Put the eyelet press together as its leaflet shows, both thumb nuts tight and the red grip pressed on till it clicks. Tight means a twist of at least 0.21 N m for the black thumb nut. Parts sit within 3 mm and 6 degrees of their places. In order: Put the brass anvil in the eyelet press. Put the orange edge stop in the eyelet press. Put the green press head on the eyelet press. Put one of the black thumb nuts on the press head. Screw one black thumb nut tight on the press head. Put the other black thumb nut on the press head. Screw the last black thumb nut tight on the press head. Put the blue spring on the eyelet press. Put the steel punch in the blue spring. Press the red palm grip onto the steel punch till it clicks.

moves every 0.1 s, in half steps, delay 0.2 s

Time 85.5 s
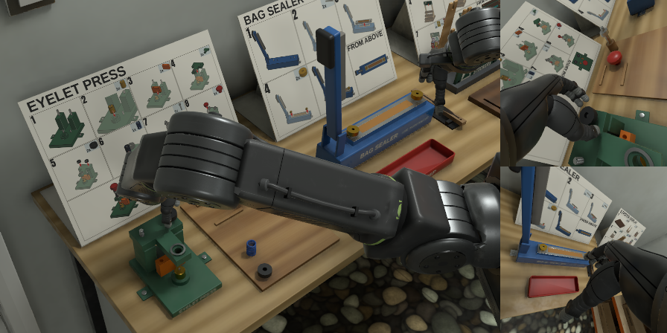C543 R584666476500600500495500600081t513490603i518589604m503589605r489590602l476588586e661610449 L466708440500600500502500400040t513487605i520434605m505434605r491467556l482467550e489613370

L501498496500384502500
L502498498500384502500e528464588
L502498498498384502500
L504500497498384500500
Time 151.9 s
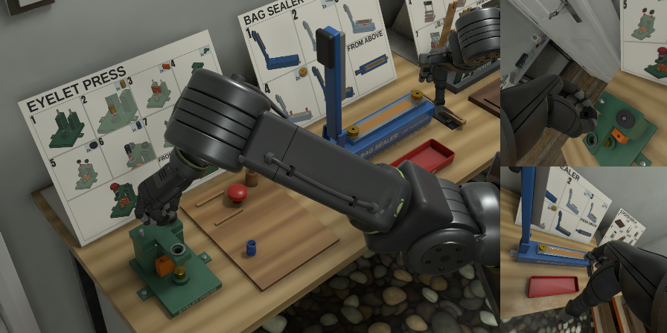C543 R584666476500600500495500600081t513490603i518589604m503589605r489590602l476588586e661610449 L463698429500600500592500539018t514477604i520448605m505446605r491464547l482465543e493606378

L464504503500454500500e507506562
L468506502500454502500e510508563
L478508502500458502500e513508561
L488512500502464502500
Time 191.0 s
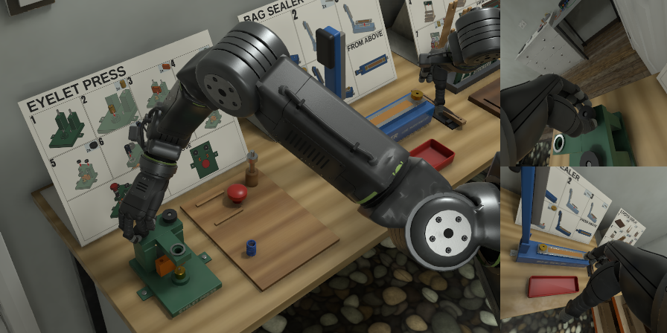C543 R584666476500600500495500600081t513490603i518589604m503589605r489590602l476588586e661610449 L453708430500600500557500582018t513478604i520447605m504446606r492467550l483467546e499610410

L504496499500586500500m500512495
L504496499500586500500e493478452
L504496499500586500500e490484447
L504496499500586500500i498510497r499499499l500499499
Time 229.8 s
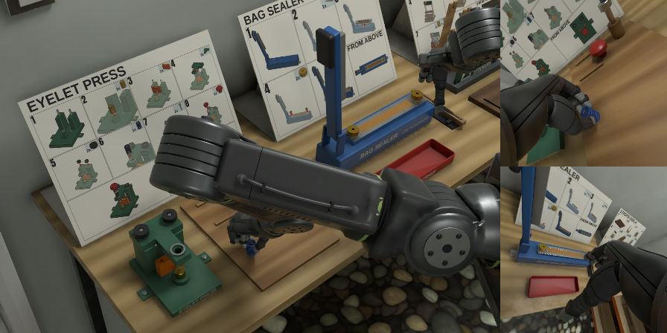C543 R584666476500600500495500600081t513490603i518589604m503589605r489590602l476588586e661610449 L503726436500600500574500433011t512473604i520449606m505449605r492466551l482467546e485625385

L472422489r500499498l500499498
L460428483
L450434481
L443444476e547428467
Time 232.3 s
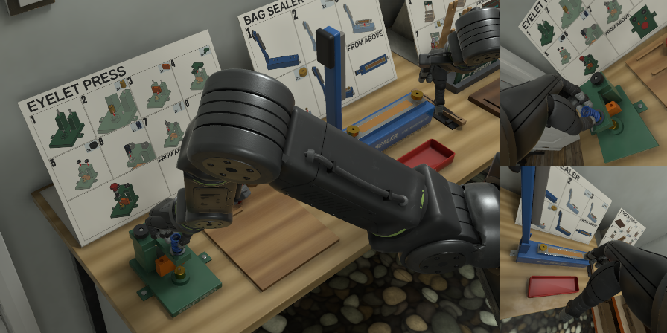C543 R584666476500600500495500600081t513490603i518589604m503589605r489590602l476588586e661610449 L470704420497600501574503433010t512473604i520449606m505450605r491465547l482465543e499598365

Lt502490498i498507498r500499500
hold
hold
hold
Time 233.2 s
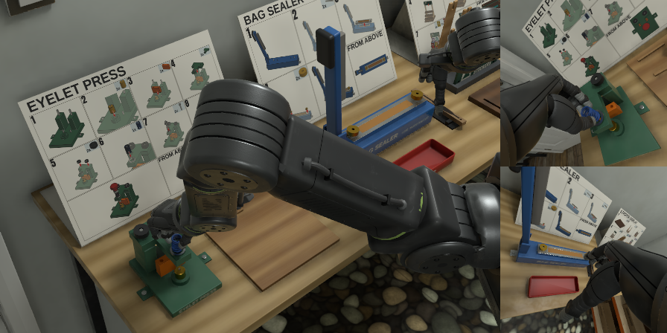C543 R584666476500600500495500600081t513490603i518589604m503589605r489590602l476588586e661610449 L471705420495600503574506433011t513473605i520449606m505450605r491464547l482465543e498599363

L502504498
L502504500
L502504500
hold
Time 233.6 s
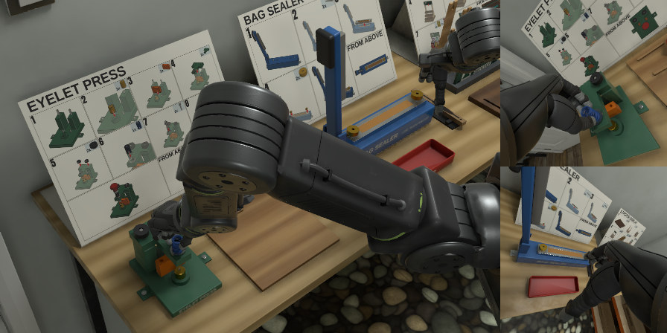C543 R584666476500600500495500600081t513490603i518589604m503589605r489590602l476588586e661610449 L471705420495600503574506433011t513473605i520449606m505450605r491464547l482465543e498600363

Lt500490497m501504498
hold
hold
Lt501495499i499504499m500502499
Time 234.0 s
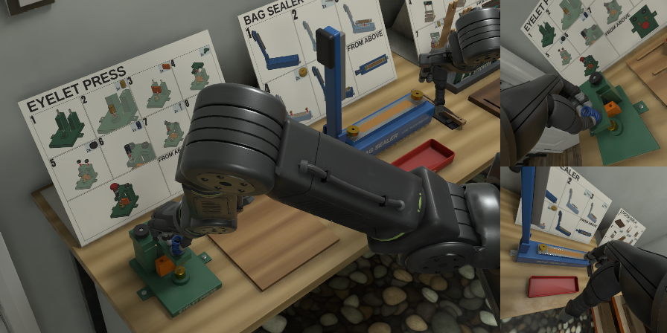C543 R584666476500600500495500600081t513490603i518589604m503589605r489590602l476588586e661610449 L471706420495600503574506433011t513473605i520449606m505450605r491464547l482465543e497600364

Lt501500500i500499500m499501500
Lt501501500m499500500
Lt500502500i500498500m499499500
Lt500502500i500498500m500498500
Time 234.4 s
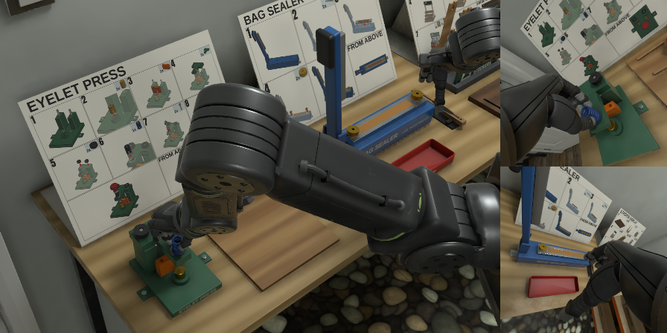C543 R584666476500600500495500600081t513490603i518589604m503589605r489590602l476588586e661610449 L471706421495600503574506433012t512474605i520449606m505449605r491464547l482465543e497600364

Lt500503500i500497500m500497500
Lt500507500i500492500m500491500r500502502l500501503
Lt500510500i500489500m500488500r500501503
Lr500502506l500502505
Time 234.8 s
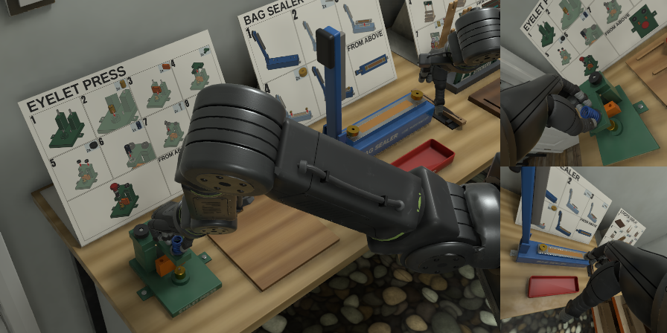C543 R584666476500600500495500600081t513490603i518589604m503589605r489590602l476588586e661610449 L471706421495600503574506433018t512477605i520445606m505446606r491464547l482465543e497600364

Lm501495500l500501502
Lr500500503
Lr500500502l501500501
Lr500500502
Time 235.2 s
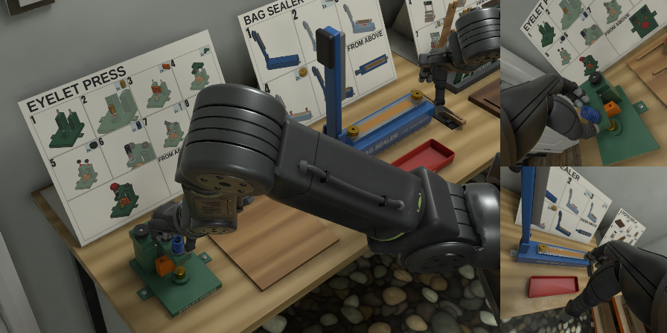C543 R584666476500600500495500600081t513490603i518589604m503589605r489590602l476588586e661610449 L471706421495600503574506433037t512486605i520435606m505436606r491466553l481467547e497600364

hold
L504490497l500500501
L504476497l500500501e515478505
L509460506500504500500l500500502
L518452523500510498500
L532456543497518496500
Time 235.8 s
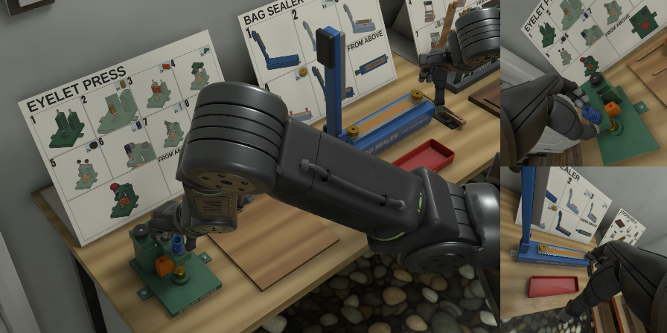C543 R584666476500600500495500600081t513490603i518589604m503589605r489590602l476588586e661610449 L471705420495600503574506433038t512486605i520435606m505436606r491466555l482467548e498599364

L542466562497524496500
L548480575497528494500
L551490580499528494500
L550494582499528496500
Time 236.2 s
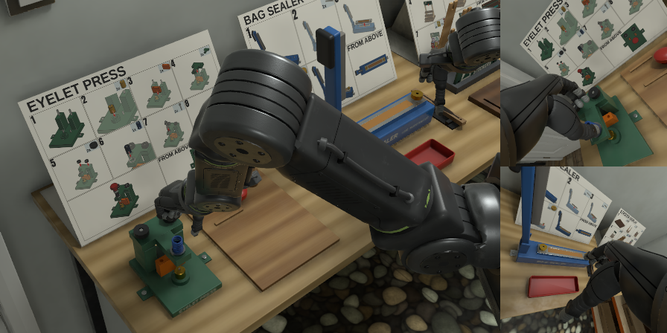C543 R584666476500600500495500600081t513490603i518589604m503589605r489590602l476588586e661610449 L475698427496600502568504427038t512486605i520435606m505436606r491466555l482467550e503593368

L550496584500526498500e503500571
L550498584500524498500
L548500587500524498500
L547502589500522498500
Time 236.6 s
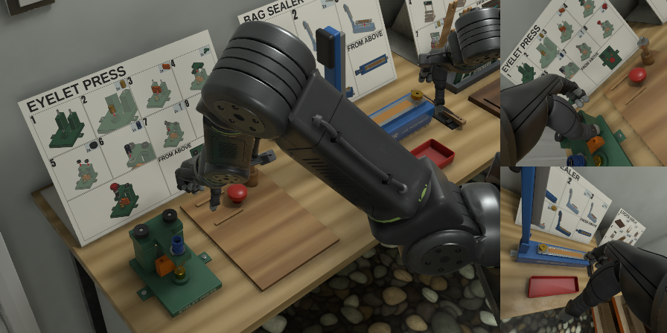C543 R584666476500600500495500600081t513490603i518589604m503589605r489590602l476588586e661610449 L483697441499600501555501417038t512486605i520435606m506436606r491466555l482467550e504591379

L545504589500522500500
L543506590502522500500
L543506590502520500500
L541508590502520500500
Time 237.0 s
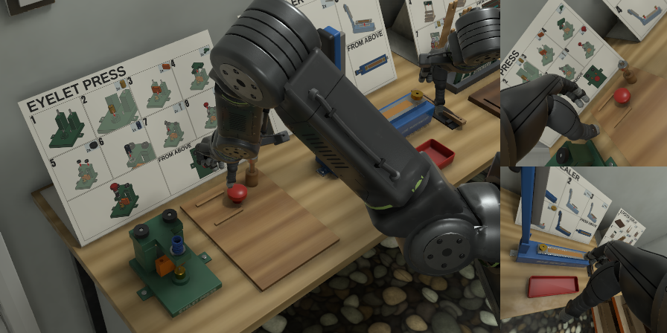C543 R584666476500600500495500600081t513490603i518589604m503589605r489590602l476588586e661610449 L491697456500600499544500410038t512486605i520435606m506436606r491466555l482467550e506592392

L543510590502520500500
L540516586502520500500
L539524580502518500500
L532534565502516500500
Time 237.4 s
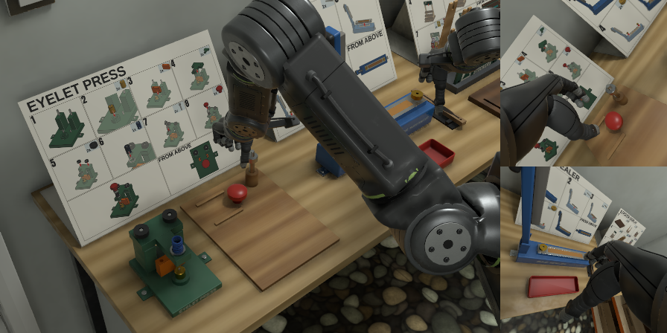C543 R584666476500600500495500600081t513490603i518589604m503589605r489590602l476588586e661610449 L497699471500600499533499406038t512486605i520435606m505436606r491466555l482467550e508595405

L522542545502512500500
L513544526e488546533
L504540511
L502530502
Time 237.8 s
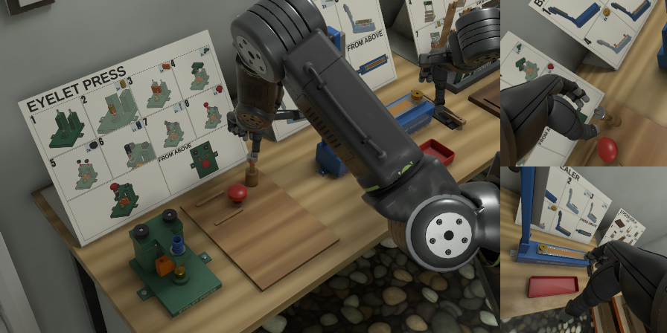C543 R584666476500600500495500600081t513490603i518589604m503589605r489590602l476588586e661610449 L503704483500600499523499403038t512486605i520435606m506436606r491466555l482467550e510601415

hold
hold
hold
hold
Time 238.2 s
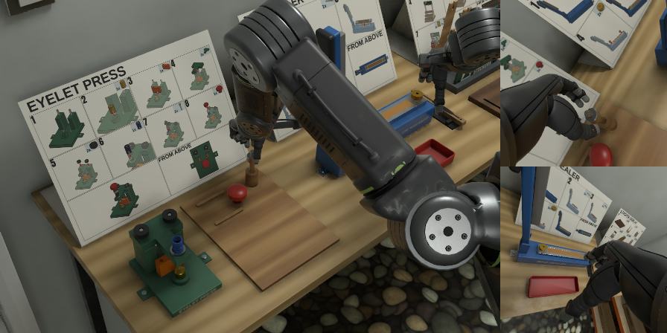C543 R584666476500600500495500600081t513490603i518589604m503589605r489590602l476588586e661610449 L504710485500600500522500403038t512486605i520435606m505436606r491466555l482467550e508606418

L500500500
L498504502
L498508502
L500512502
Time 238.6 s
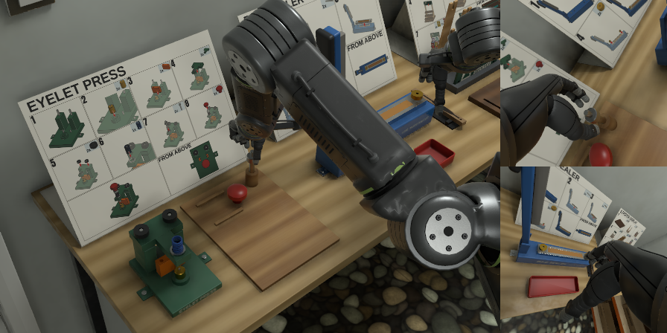C543 R584666476500600500495500600081t513490603i518589604m503589605r489590602l476588586e661610449 L504711485500600500522500403038t512486605i520435606m506436606r491466555l482467550e507606417

L502512500
L502510500
L502506498
L502504498
